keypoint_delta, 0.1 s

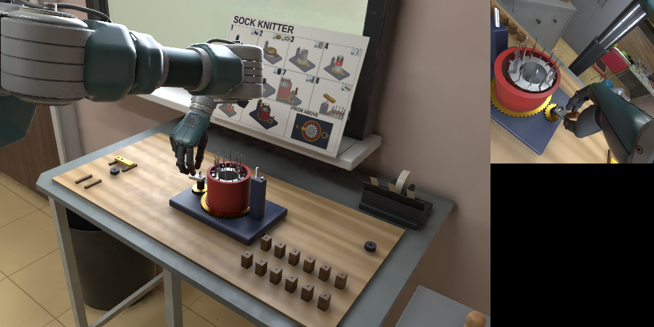R -111 544 966, -1 100 2, -47 1 -88, 17, tips 15 30 124, 24 61 125, 7 63 126, -10 42 58, -22 41 53. Base. Camera 636, 2 48 88, 100 -4 0

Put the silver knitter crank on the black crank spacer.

R500493500502499504498499496t500501500i500501500m500501500r500498503l500499504 B500500500
